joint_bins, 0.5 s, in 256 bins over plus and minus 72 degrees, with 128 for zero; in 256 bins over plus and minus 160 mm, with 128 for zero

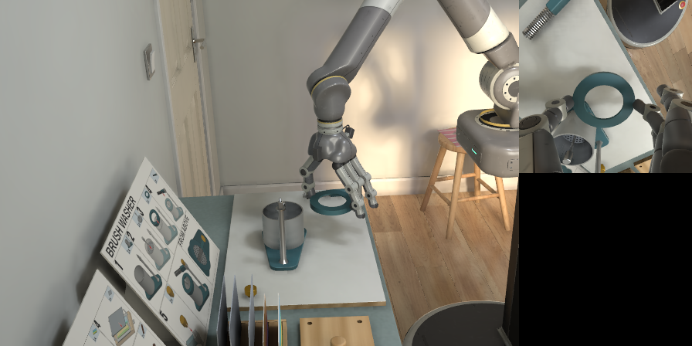R joints 2 28 23 112 -27 50 -124, 530 149 927, -2 1 -100, -76 65 2, 102, tips 0 -67 176, 30 95 176, 0 59 178, -30 95 176. Torso joints 755. Camera 715 1599 1668, -1 -91 -42, -100 4 -6

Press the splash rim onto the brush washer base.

128 138 130 94 124 161 110 145 128 128 128 128 128 128 128 128 128 128 128 128 128
